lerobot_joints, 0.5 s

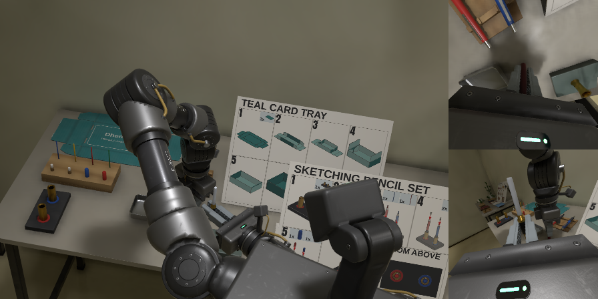R joints 50 -16 -89 92 12 -32 -135, 372 374 924, 31 95 0, 95 -31 -1, 10. L joints -56 133 22 103 -46 13 118, 483 469 783, 0 1 -100, -33 -94 -1, 13. Torso joints 606. Base. Camera -541 -9 1950, 71 28 -65, 43 -90 9
{"right_j1.pos": 50.0, "right_j2.pos": -16.2, "right_j3.pos": -88.6, "right_j4.pos": 92.1, "right_j5.pos": 12.2, "right_j6.pos": -31.9, "right_j7.pos": -135.1, "right_grip.pos": 9, "left_j1.pos": -55.7, "left_j2.pos": 132.7, "left_j3.pos": 22.2, "left_j4.pos": 102.9, "left_j5.pos": -45.8, "left_j6.pos": 13.3, "left_j7.pos": 117.9, "left_grip.pos": 12, "t1.pos": 605.7, "forward.pos": 0.0, "left.pos": 0.0, "turn_left.pos": 0.0}

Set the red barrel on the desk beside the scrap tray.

{"right_j1.pos": 50.0, "right_j2.pos": -16.2, "right_j3.pos": -88.6, "right_j4.pos": 92.1, "right_j5.pos": 12.2, "right_j6.pos": -31.9, "right_j7.pos": -135.1, "right_grip.pos": 6, "left_j1.pos": -56.1, "left_j2.pos": 132.7, "left_j3.pos": 22.2, "left_j4.pos": 102.9, "left_j5.pos": -45.5, "left_j6.pos": 12.9, "left_j7.pos": 118.0, "left_grip.pos": 10, "t1.pos": 605.7, "forward.pos": 0.0, "left.pos": 0.0, "turn_left.pos": 0.0}
